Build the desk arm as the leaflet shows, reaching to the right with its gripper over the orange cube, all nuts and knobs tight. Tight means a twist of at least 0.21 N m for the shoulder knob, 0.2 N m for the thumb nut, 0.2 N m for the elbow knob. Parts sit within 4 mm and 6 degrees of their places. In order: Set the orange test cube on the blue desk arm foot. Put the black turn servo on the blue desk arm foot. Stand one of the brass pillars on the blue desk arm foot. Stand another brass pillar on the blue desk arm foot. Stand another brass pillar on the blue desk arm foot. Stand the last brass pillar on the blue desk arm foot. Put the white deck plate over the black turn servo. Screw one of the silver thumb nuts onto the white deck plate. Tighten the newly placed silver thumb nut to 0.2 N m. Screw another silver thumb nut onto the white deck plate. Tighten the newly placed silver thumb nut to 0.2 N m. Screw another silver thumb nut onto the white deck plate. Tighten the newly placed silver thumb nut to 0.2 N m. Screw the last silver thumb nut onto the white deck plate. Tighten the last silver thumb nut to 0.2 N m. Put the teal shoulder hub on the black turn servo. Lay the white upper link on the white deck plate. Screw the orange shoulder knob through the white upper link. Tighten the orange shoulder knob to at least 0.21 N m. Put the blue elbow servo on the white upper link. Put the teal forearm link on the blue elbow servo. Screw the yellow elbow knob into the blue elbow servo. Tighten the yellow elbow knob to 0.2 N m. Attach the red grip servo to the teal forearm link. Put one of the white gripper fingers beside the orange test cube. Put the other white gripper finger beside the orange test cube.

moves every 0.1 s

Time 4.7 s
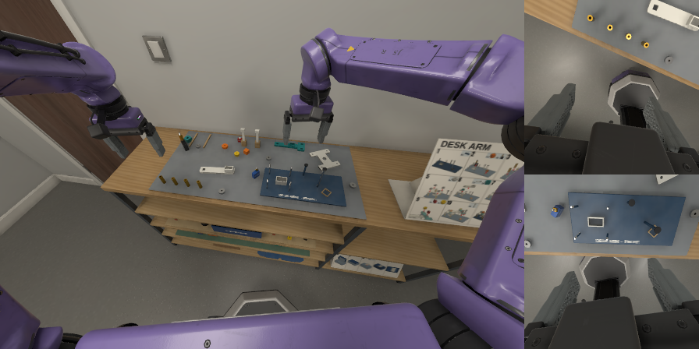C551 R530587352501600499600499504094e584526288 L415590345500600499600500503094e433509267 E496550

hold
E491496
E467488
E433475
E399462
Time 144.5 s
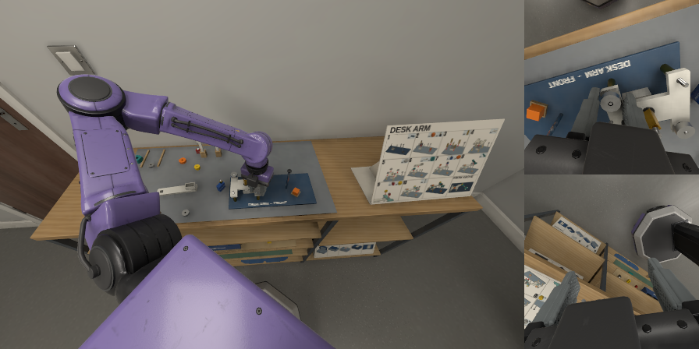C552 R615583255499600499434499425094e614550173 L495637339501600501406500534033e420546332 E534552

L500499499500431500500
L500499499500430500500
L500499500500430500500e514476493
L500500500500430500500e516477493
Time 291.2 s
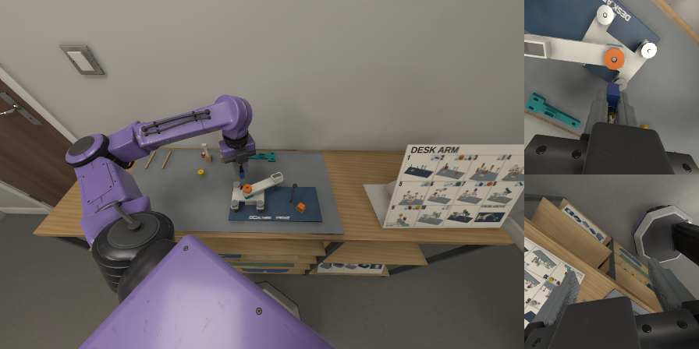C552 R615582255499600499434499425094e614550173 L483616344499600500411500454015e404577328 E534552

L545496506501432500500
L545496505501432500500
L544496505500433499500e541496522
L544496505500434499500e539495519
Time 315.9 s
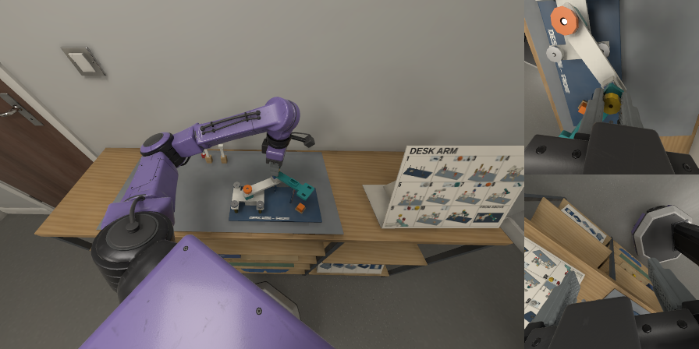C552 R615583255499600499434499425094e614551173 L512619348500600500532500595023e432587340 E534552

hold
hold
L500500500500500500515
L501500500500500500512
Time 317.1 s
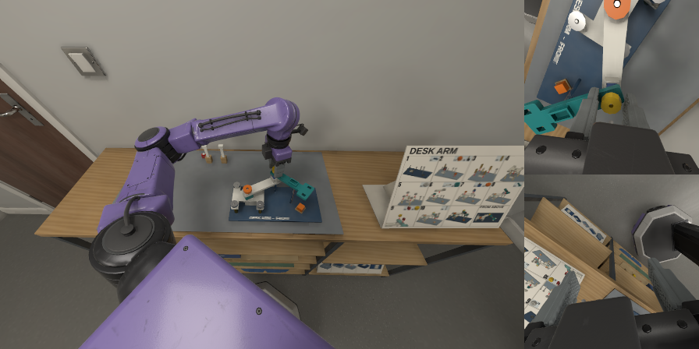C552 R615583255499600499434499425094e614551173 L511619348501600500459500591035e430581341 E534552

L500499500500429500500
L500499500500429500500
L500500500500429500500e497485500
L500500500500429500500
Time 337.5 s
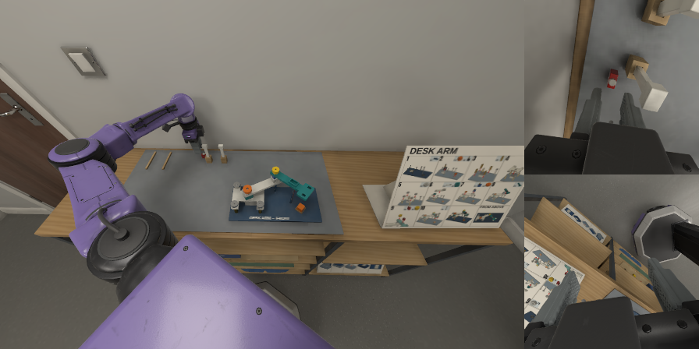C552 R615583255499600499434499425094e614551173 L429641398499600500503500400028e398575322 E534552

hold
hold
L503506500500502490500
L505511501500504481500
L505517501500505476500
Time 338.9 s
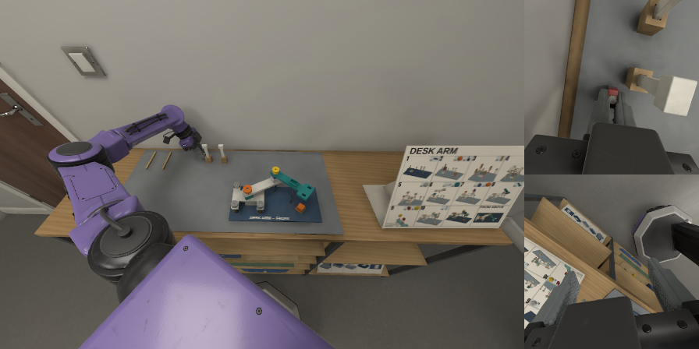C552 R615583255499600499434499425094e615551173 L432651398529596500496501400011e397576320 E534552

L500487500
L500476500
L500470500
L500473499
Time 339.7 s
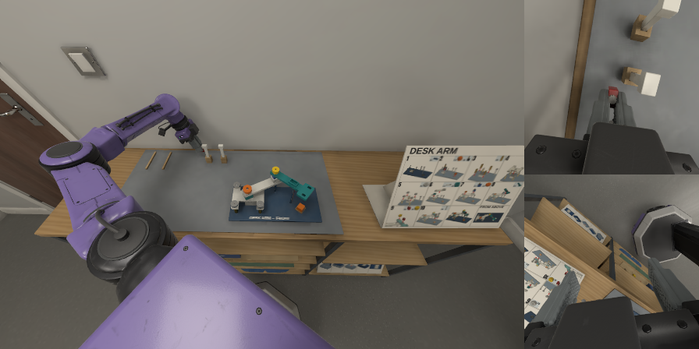C552 R615583255499600499434499425094e614551173 L432641398529596499497500400011e395575319 E534552

hold
L498485500500500506500
L497470500500500513500
L500454498500500519500
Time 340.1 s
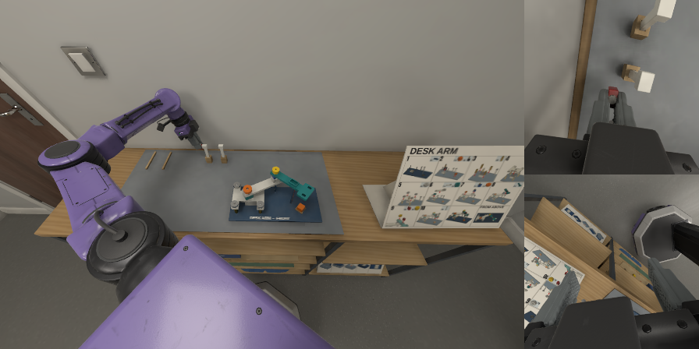C552 R615583255499600499434499425094e615551173 L431635398521598500496501400011e395574319 E534552

L506449493500500522500
L522453483500500519500
L537464474500500513500
L550477467499502506500
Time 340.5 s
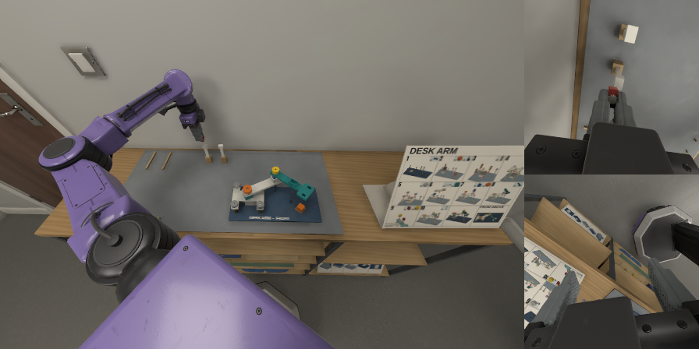C552 R615583255499600499434499425094e614551173 L439620392500600501496501400011e396573320 E534552

L557485464498504501500
L561489462497507499500
L562490461497509497500
L562491460496512495500
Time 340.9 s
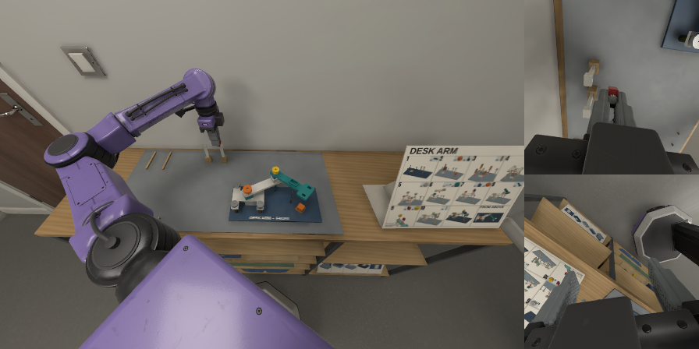C552 R615583255499600499434499425094e614551173 L459615379501600499488499401011e398572322 E534552

L562490460496514494500
L562491460495516494500e516499516
L562491460496516493500e519499518
L562491459496517493500e522501519
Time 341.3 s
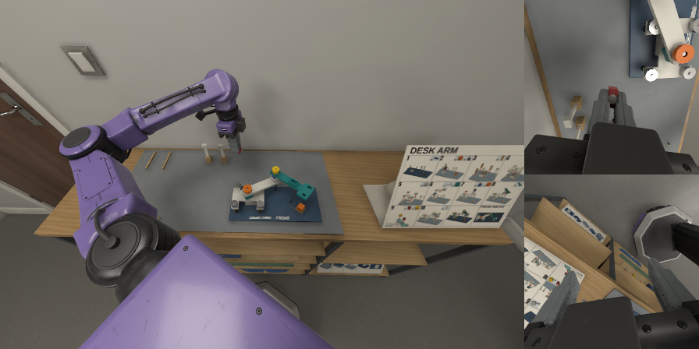C552 R615583255499600499434499425094e614551173 L480612365508600494470496405011e403571327 E534552

L562490459496516492500
L562491459497516492500
L562491460497516492500
L562490460498516492500
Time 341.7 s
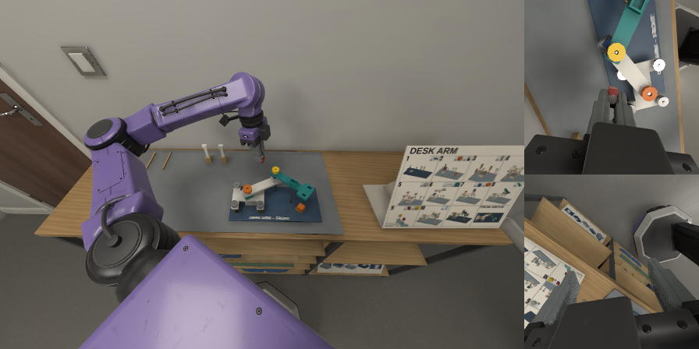C552 R615583255499600499434499425094e614551173 L498609353513598489454496411011e413570334 E534552

L561490461498516492500e537499520
L560492462498515492500e541501519
L556497464498514492500e538503516
L542508473498511494500e528506511
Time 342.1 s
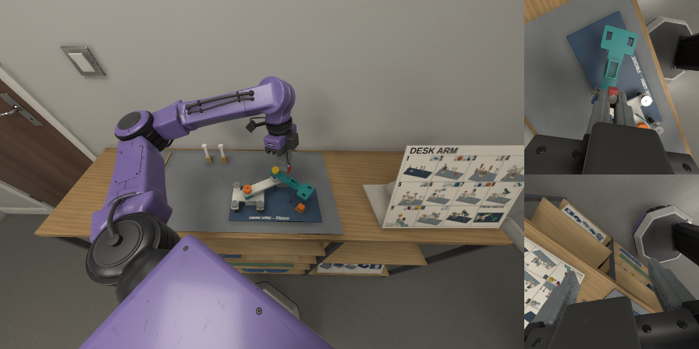C552 R615583255499600499434499425094e614551173 L520606338520597483437499422011e426570340 E534552

L526517483499507495500e516511506
L511520492
L504517497
L500510500
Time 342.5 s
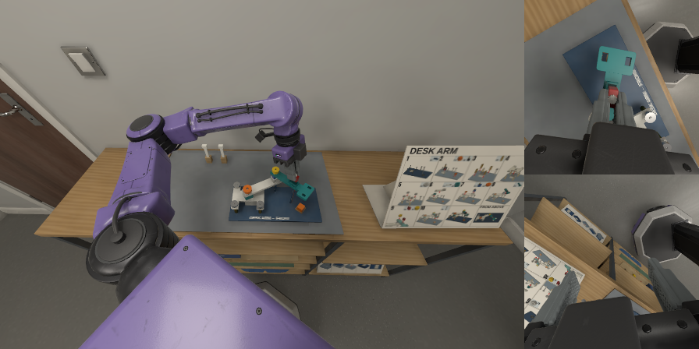C552 R615583255499600499434499425094e615551173 L525613335522596481434501425011e430573341 E534552

L500505500
hold
hold
hold
L500502500
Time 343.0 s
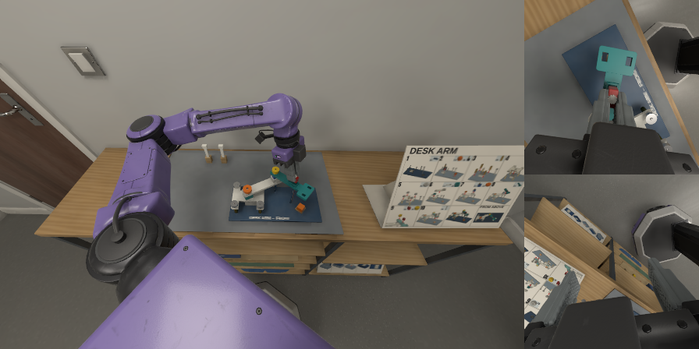C552 R615583255499600499434499425094e614551173 L525613335522596481434501425011e430574341 E534552

L500504501
L500508501
L499509500
L499507500
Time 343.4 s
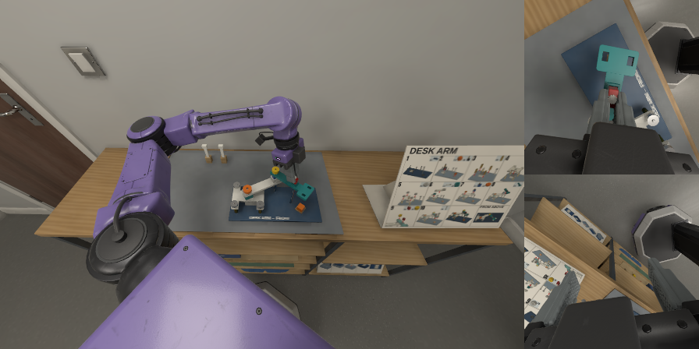C552 R615583255499600499434499425094e614551173 L525616335522596481434501425011e430575341 E534552

hold
hold
hold
hold
L500502500500499501500
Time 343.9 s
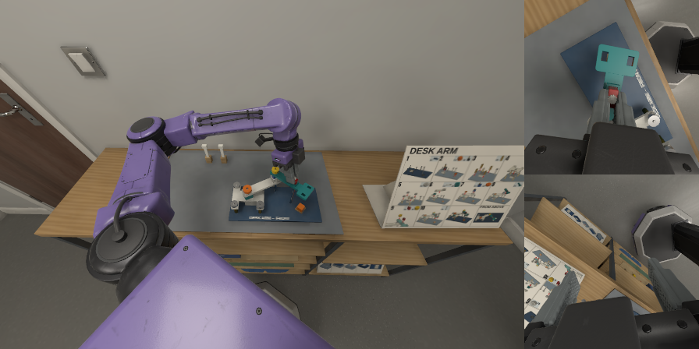C552 R615583255499600499434499425094e614551173 L525617335522596481434501425011e430575341 E534552

L501503500
L501504500
L501503500500500500514
L501503500500500500512
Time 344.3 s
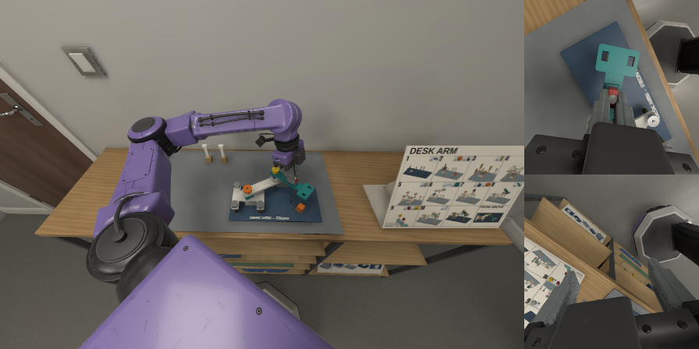C552 R615583255499600499434499425094e615551174 L525617335521596482434500425011e430575342 E534552

hold
hold
L499497500501500501500
L497486501506500507500
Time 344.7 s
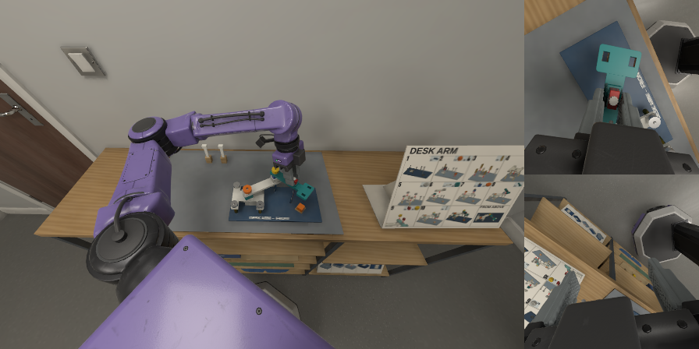C552 R615583255499600499434499425094e614551173 L525618335521596482434500425023e430575341 E534552

L493475504512499514507
L481471513515496518500
L466476522514492518500e498476498
L452488531509488512500
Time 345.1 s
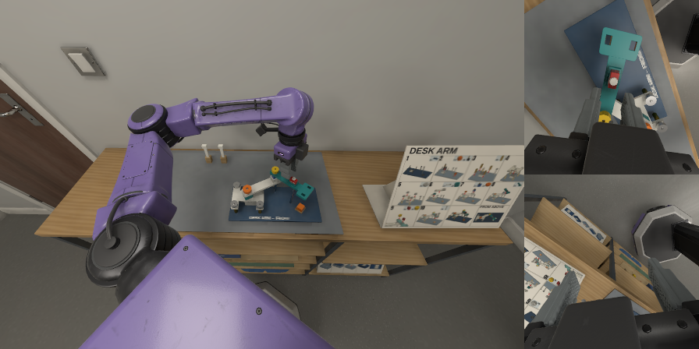C552 R615584255499600499434499425094e614551174 L519610339504600497437500422030e433566342 E534552

L445499535504486506500
L442506537501485502500
L442509537500485501500
L442509536500485501500e458511479
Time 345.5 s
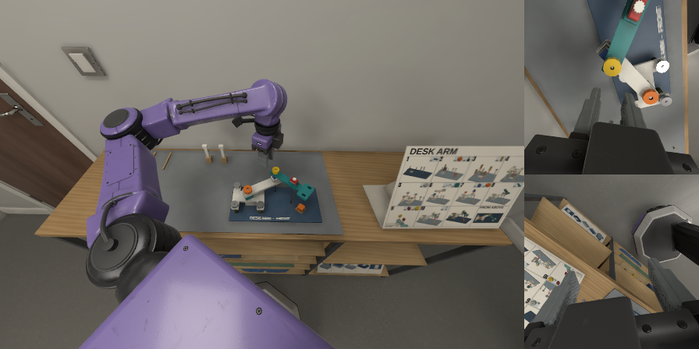C552 R615584255499600499434499425094e615551173 L503610350500600501449501414030e420567337 E534552

L442509536500485501500
L442509535500486500500
L442508536500486500500
L442508535500485500500
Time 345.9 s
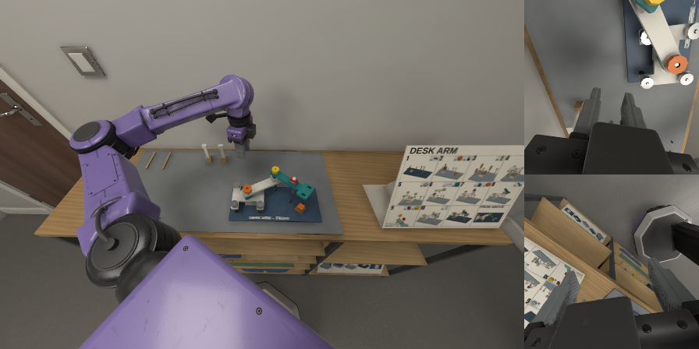C552 R615583255499600499434499425094e614551173 L481613364500600500467500406030e406570329 E534552

L442508535500485501500
L442508535500485501500
L442509536500486501500
L442509536500487500500
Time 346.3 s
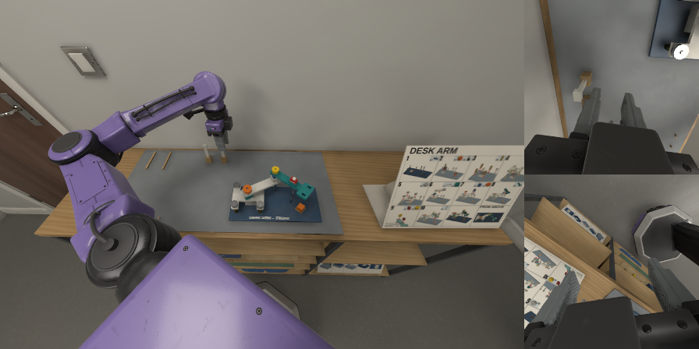C552 R615583255499600499434499425094e614551173 L464615375499600500483500402030e399572323 E534552

L444509535501489500500
L448510532
L455511528501496501500
L469514520
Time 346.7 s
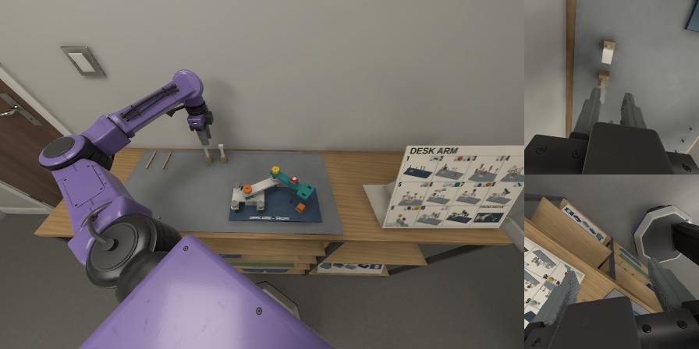C552 R615583255499600499434499425094e615551173 L443619389500600500495500400030e396573320 E534552

L483516511
L494513504
L499507501
hold
